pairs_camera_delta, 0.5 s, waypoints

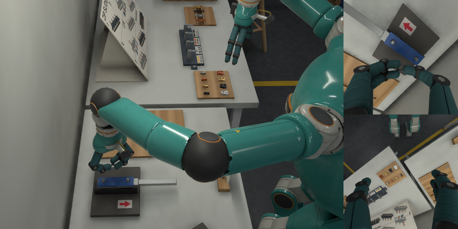R 209 -208 1277, -3 72 69, -47 60 -65, 126, tips 0 -75 146, 12 74 147, -12 74 147. L -160 142 1133, -3 72 69, -81 39 -44, 4, tips 0 13 130, 12 -8 130, -12 -9 131. Camera 971, 3 -72 -69

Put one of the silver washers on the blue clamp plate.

R: position x=+0 y=+0 z=+0 | L: position x=-22 y=+25 z=-15 rotation rx=+0.0 ry=+0.0 rz=-0.3 grip=-4 thumb thumb_x=+0 thumb_y=-4 thumb_z=-2 index index_x=+0 index_y=+3 index_z=-2 middle middle_x=+0 middle_y=+3 middle_z=-2
